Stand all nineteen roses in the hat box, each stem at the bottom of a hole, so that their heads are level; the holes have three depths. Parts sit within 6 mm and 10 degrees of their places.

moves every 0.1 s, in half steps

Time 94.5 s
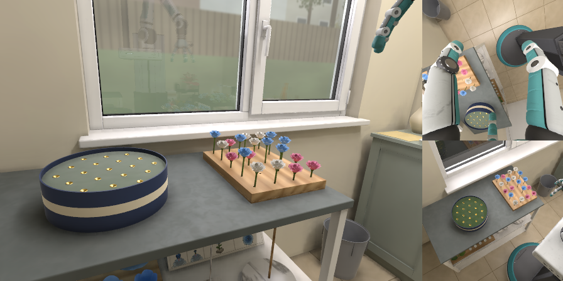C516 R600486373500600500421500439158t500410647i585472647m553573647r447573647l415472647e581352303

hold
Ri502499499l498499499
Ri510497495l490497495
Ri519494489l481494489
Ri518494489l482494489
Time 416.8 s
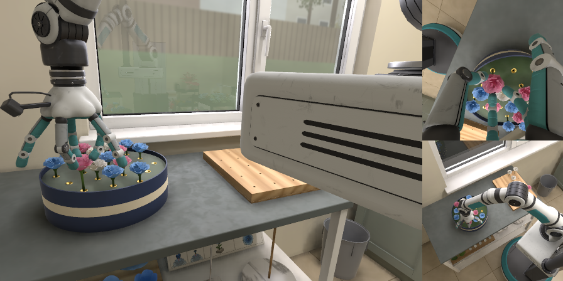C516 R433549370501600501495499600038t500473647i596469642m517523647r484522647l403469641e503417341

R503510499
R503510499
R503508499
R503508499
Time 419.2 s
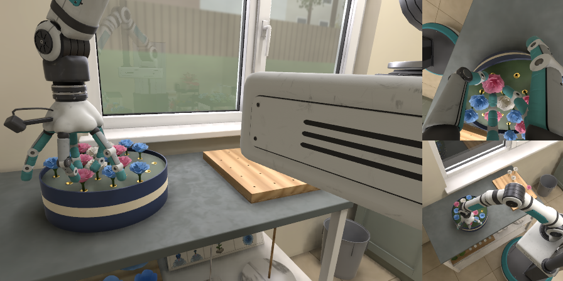C516 R433555370501600501495499600039t500473647i592470643m517523647r484523647l408470644e500421342

R503500499m500501500r500501500
Rt500499500m501501500r499501500
Rt500499500r499501500
Rt500496500m503503500r498503500
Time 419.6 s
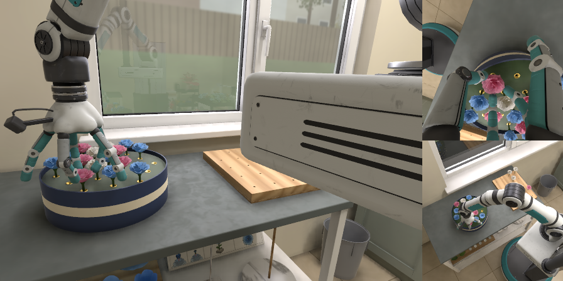C516 R433555370501600501495499600042t500472647i593470643m518525647r483524647l407470643e500421342

hold
Ri508497495m501501500l492497496
Ri513496492l489496493
Ri514495490m499499499l488496492
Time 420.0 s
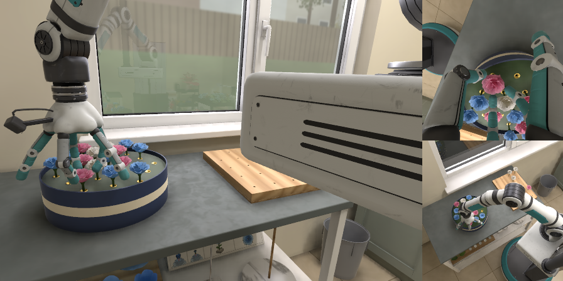C516 R433555370501600501495499600048t500468647i602467638m520526647r482526647l399467638e500421342

Ri511496491l488496491
Ri507497494
Ri505498496l494498495
hold
R503494499i501500499
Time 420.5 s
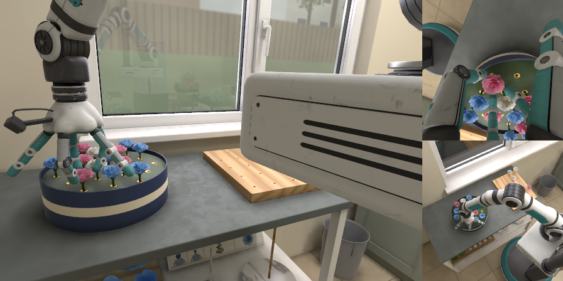C516 R433555370501600501495499600047t500468647i612463630m519526646r482526647l388464630e500421342

R503486499
R503476499
R503466499i503499497
R504456500
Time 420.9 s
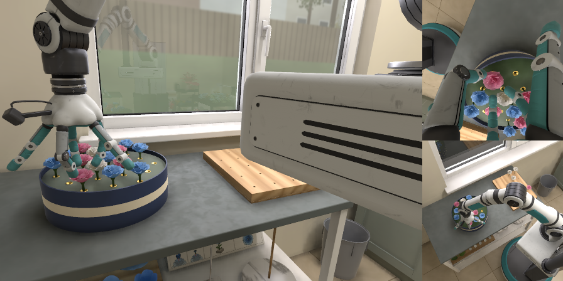C516 R433551370501600501495499600047t500468647i610464632m519526646r482526647l388463630e502419341

R506446501
R511444509t500497500i502499498m501502500r498501500
R525452525500502500500t500496500m502503500r497503500
R541466544i501500499m502503500
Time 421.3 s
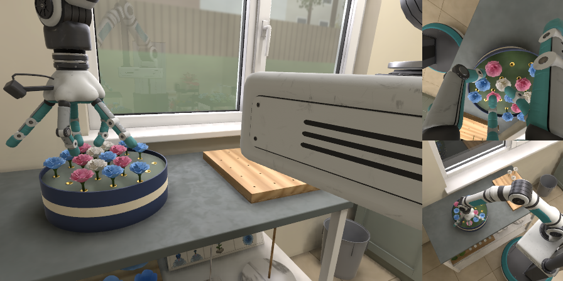C516 R435540372501600501496499600051t500466647i613463629m520527646r480527647l388463630e507412341

R554484560500502500500
R563496568500504500500
R566500568500504500500
R567500566500504500500
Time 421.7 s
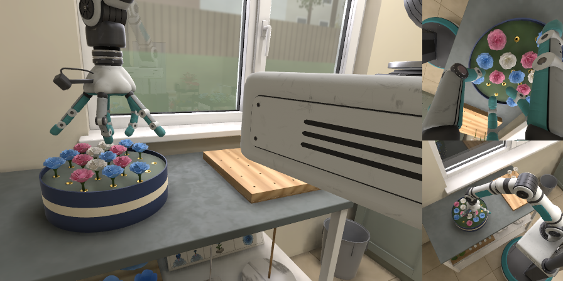C516 R448538387501600500498500600055t500464647i611464631m521529647r479529647l388463630e514409346

R568502564500504500500i502499498
R567502563
R567502563499504502500
R566502565
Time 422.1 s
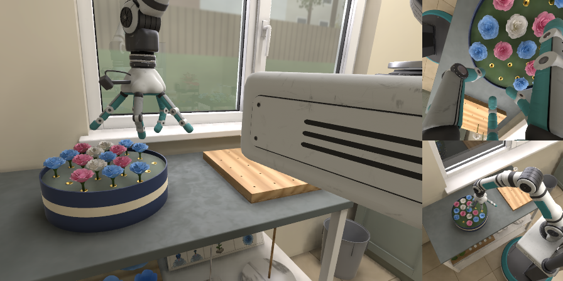C516 R462539401500600500501500600055t500464647i613463629m521529647r479529647l388463630e521408353

R566502565500504500500
R564502564
R566500565500502500500
R567500566500504500500
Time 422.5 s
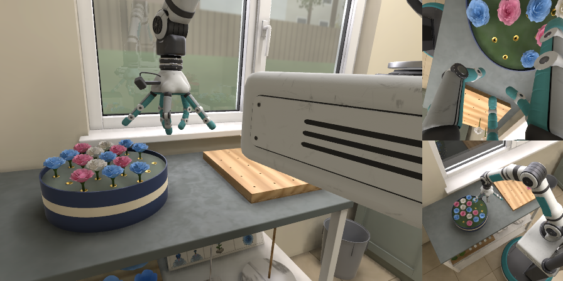C516 R476540416500600499503501600055t500465647i613463629m521529647r479529647l388463630e526408360

R566502568502504501500
R565502566502504501500
R566502568500504500500
R566502568
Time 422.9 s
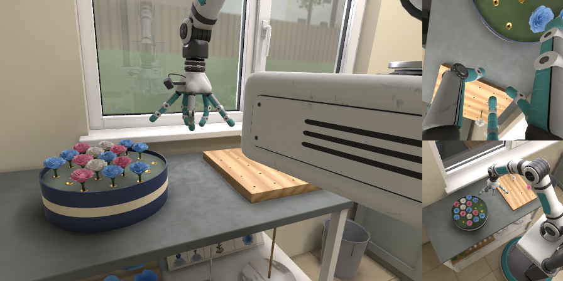C516 R490541431499600499506501600055t500465647i613463629m521529647r479529647l388463630e532410367

R566504568499504502500
R565504566
R566504568500504500500
R566502568
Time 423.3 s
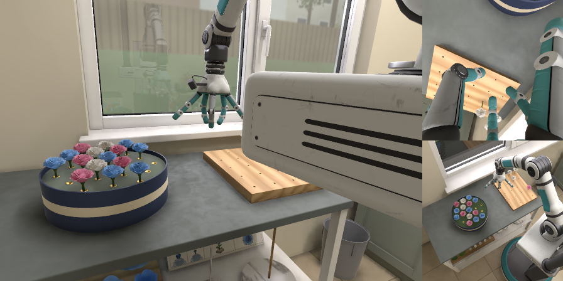C516 R504542446498600498509502600055t500465647i613463629m521529647r479529647l388463630e538415375

R566502568500504500500
R566500568
R566500565502504501500
R564502564502504501500
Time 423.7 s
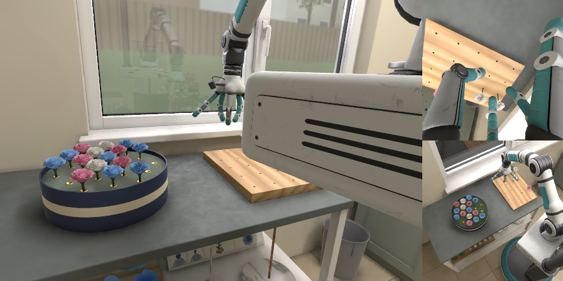C516 R518542461497600498511503599055t500465647i613463629m521529647r479529647l388463630e545421383

R564502564
R566502565500502500500
R567500566500504500500
R567500566500504500500
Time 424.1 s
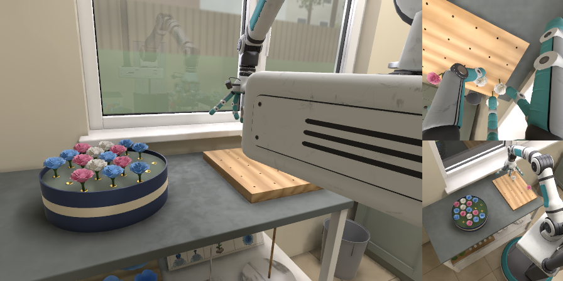C516 R533543476497600497513503599055t500465647i613463629m521529647r479529647l388463630e551430391

R564502564500504500500
R562504563502504501500
R563502565
R561506562500502500500
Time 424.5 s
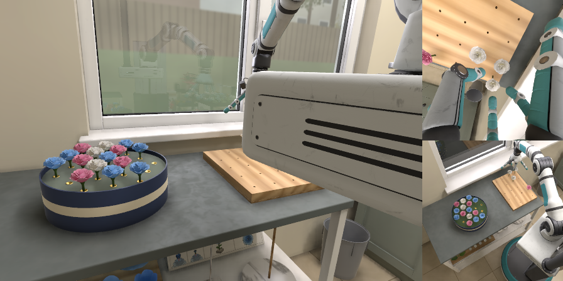C516 R547544491496600497516504599055t500465647i613463629m521529647r479529647l388463630e558443398

R551524551
R536542537
R517550518
R503550502
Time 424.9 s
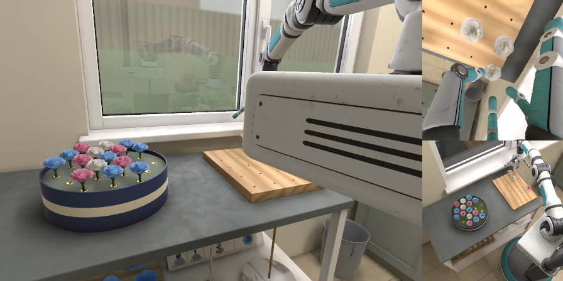C516 R555552500496600496516505599055t500465647i613463629m521529647r479529647l388463630e562462403

R498544496
R496538495
R496528495
R498516496
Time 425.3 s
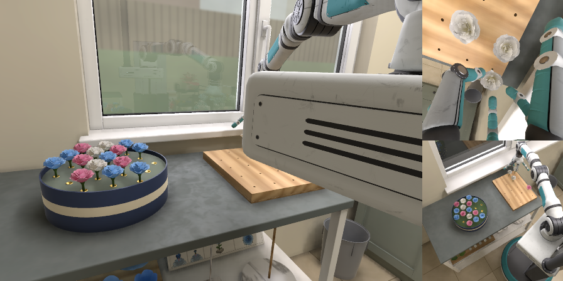C516 R554561499496600496517504599055t500465647i613463629m521529647r479529647l388463630e561468404

R499506497
hold
hold
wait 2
R499496494
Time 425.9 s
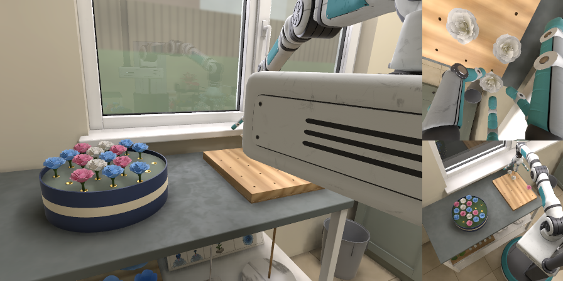C516 R554562499496600497517504599055t500465647i613463629m521529647r479529647l388463630e561468404

hold
R498496496
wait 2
Rt500502500m499499500r501498500
Rt500505500m497497500r503495500
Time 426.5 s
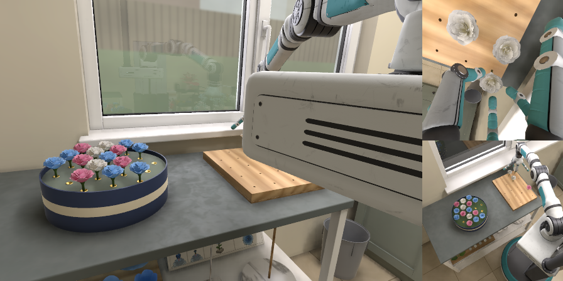C516 R554562499496600497517504599055t500465647i613463629m521529647r479529647l388463630e561467404

Rt500508500m495494500r505493500
Rt500508500m494492500r506491500
Rm497496500r504495500
Rm497496500r504495500
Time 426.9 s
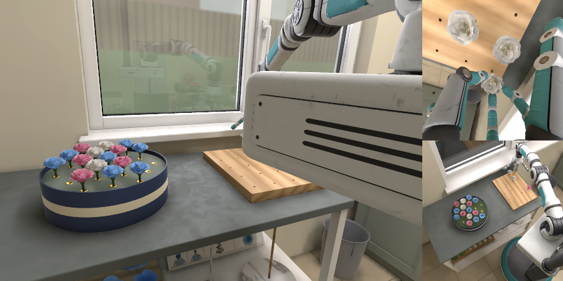C516 R554562499496600497517504599040t500472647i613463629m517523647r483522648l388463630e561467404

Rt500504498i499500501m499498499r503497498
Rt500507496i497501503m497495497r504495496l503501502
Rt500508496i493503506m496496497r504495496l507502506
Ri492503507
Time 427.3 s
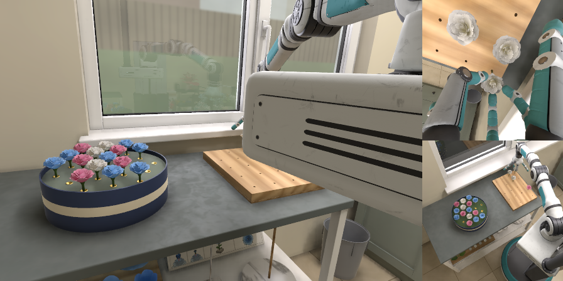C516 R554562499496600497517504599038t500473646i610464632m517522646r484522647l391464632e561467404

Rl506502505
Ri494502505l506502505
Ri494502505l506502505
Ri494502504l506502504
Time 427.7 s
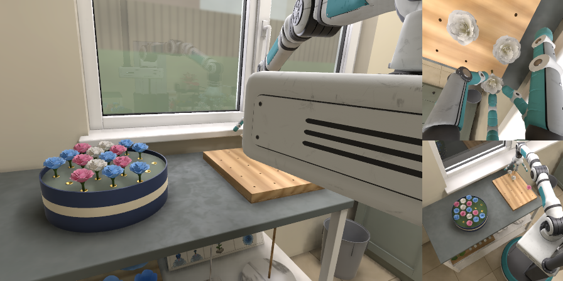C516 R554562499496600497517504599038t500473646i603467638m516522646r484522647l397466638e561467404

R500490496i497501502l503501502
R500480496
R502466497i497501502l503501502
R504456498
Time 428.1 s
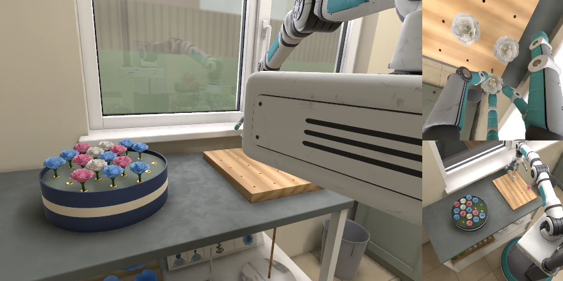C516 R554559499496600497517504599038t500473646i599468641m516522646r484522647l401468641e561464404

R504444498
R504434498
R500424496
R495418492
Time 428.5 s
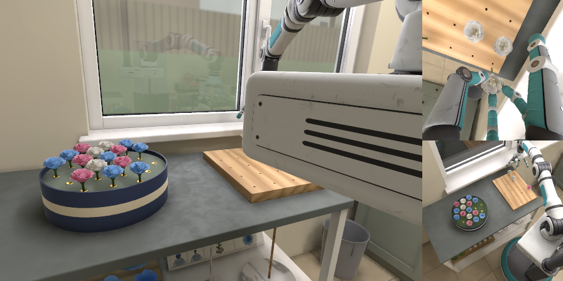C516 R555545499496600497517504599038t500473646i596469642m516522646r484522647l404469642e561455402

R474432474
R450454452
R434474440500498500500
R430488435
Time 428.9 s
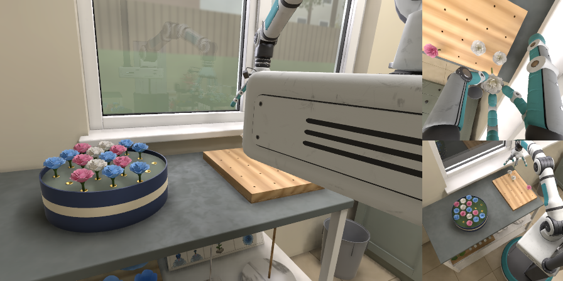C516 R545534491496600497516503599038t500473646i596469642m516522646r484522647l404469642e557438396

R430494435500498500500
R431492438
R432494436
R433496434500498500500
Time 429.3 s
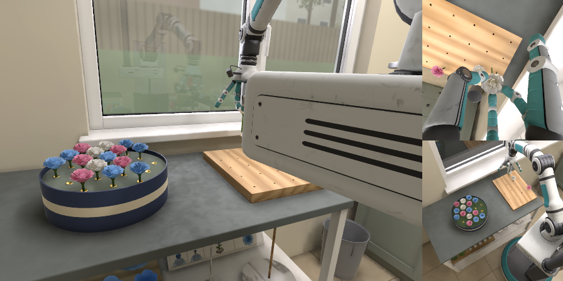C516 R530534477496600497515503599038t500473646i596469642m516522646r484522647l404469642e550426388

R433494434
R432492436500498500500
R432492436
R432494436498498499500
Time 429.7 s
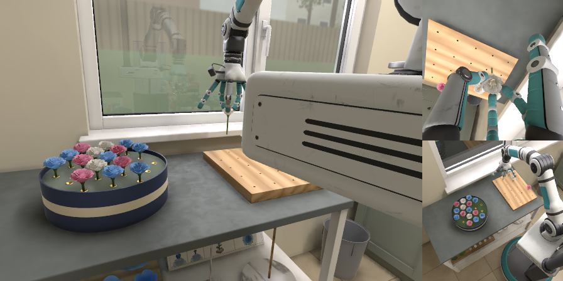C516 R514533463497600498514502599038t500473646i596469642m516522646r484522647l404469642e544418380

R431494438
R430494435500498500500
R430494435
R432492436500498500500
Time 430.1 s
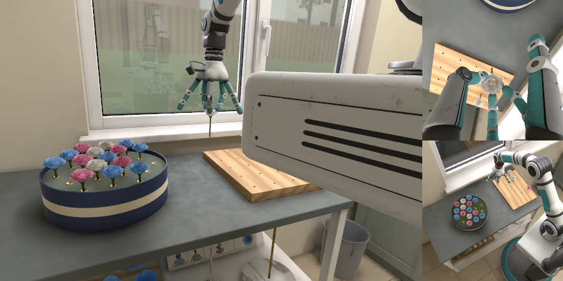C516 R499532448498600498512502599038t500473646i596469642m516522646r484522647l404469642e538413373

R433492437
R433492437500498500500
R432492436
R433494434
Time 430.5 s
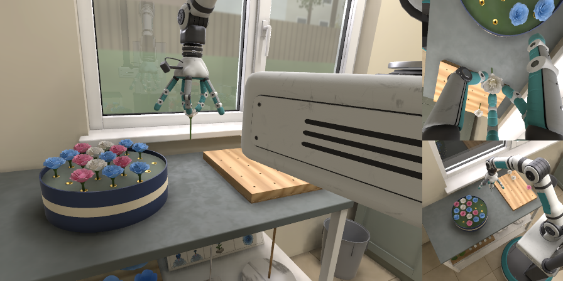C516 R483530434498600499511502599038t500473646i596469642m516522646r484522647l404469642e532410366

R433496437500498500500
R435494438
R433492437
R432494439500498500500
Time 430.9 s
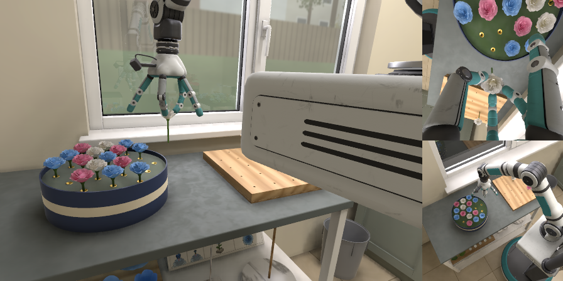C516 R468529420499600499510501599038t500473646i596469642m516522646r484522647l404469642e526408359

R432496439
R435496438500498500500
R435496438
R433496437499498502500
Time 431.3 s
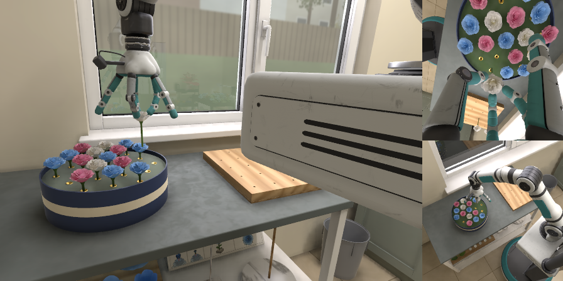C516 R453529407500600499509501600038t500473646i596469642m516522646r484522647l404469642e519409353

R433494437
R433494437500498500500
R433494437
R435492438500498500500
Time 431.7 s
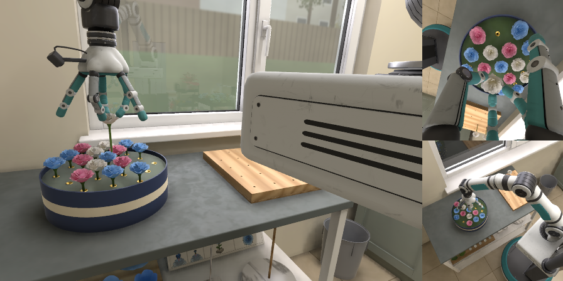C516 R437528393500600499507501600038t500473646i596469642m516522646r484522647l404469642e512412348

R436492441
R439496443
R450510452
R463528465
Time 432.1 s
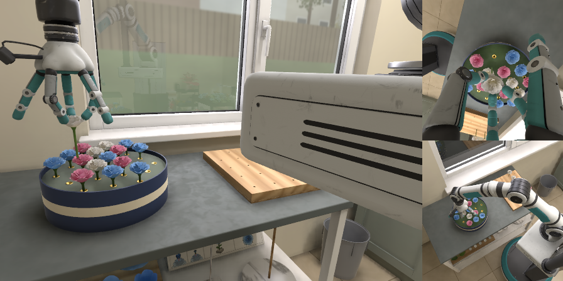C516 R424529380500600500507500600038t500473646i596469642m516522646r484522647l404469642e505416343

R479538480
R494542491
R502536497
R504524500m495496498r503494498
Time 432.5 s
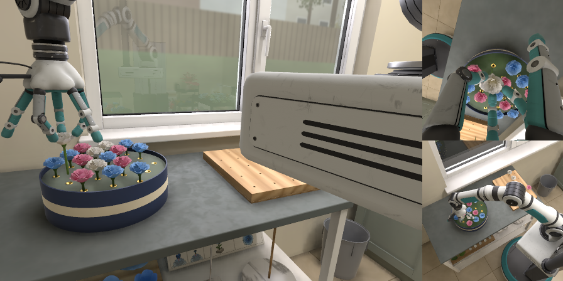C516 R420538378500600499507501600038t500473646i596469642m516522646r484522647l404469642e501421344

R504512500502498501500
hold
hold
hold
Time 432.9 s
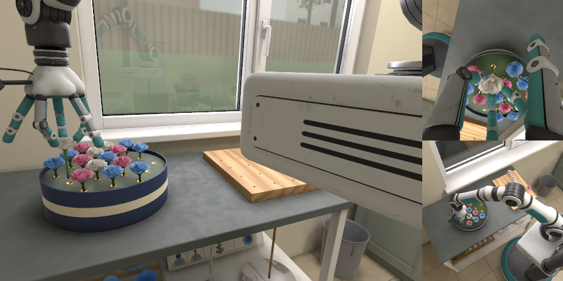C516 R421539378500600500506500600038t500473646i596469642m515523646r483521647l404469642e500422344

Rm497495497r505495497
hold
hold
R506498501
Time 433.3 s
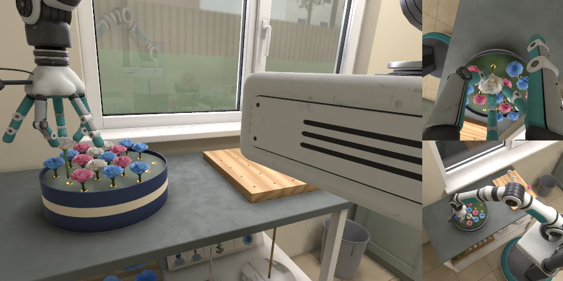C516 R421539378500600500506500600038t500473646i596469642m516522646r484522647l404469642e500422344

hold
hold
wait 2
R501502498
R498508499503500499500
